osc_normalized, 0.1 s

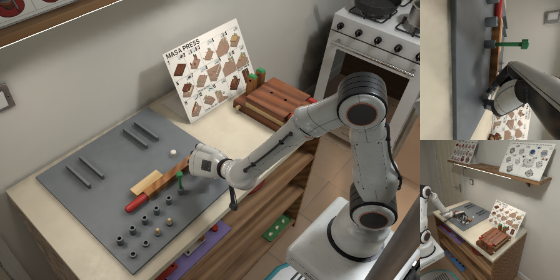R 592 118 28, 45 -62 -64, 81 58 0, 5, tips 21 47 176, 22 83 178, 9 64 90, -14 60 80, -31 59 73. Base. Camera -72 761 1070, 51 -50 -71, -70 -72 1

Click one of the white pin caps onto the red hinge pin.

[-0.003, -0.003, 0.056, 0.000, 0.000, 0.000, 1.00, 0.000, 0.000, 0.000, 0.000, 0.000, 0.000, 0.000, 0.000, 0.000, 0.000, 0.000, 0.000, 0.000, 0.000, 0.000, 0.000, 0.000, 0.000]
